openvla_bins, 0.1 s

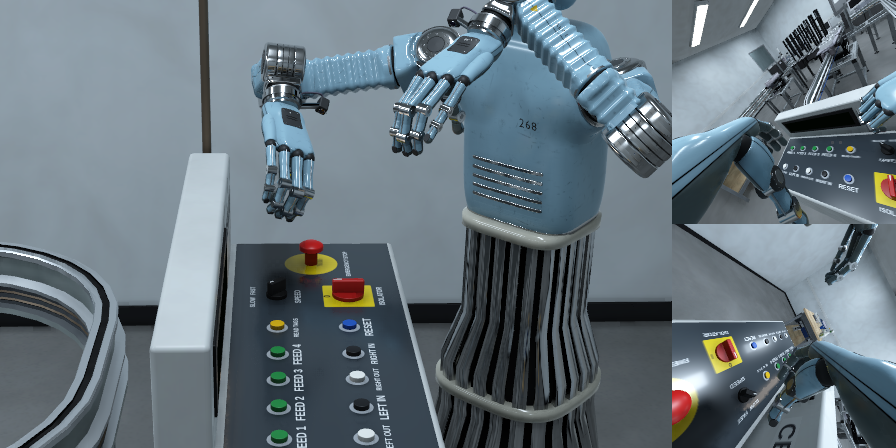R -89 -35 1795, -37 88 29, 33 42 -85, 56, tips 17 53 128, 25 126 127, 6 125 127, -11 127 122, -27 130 106. L 138 -130 1626, -2 93 37, 67 -26 70, 108, tips 16 -23 126, 25 -155 127, 6 -155 127, -11 -156 122, -28 -156 103. Camera 778, 2 -93 -37

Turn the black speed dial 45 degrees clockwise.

128 139 126 130 114 125 111 128 129 128 128 127 128 128 125 128 128 126 128 128 129 128 128 128 128 128 128 128 255 128 128 128 128 128 128 128 128 128 128 128 128 128 128 128
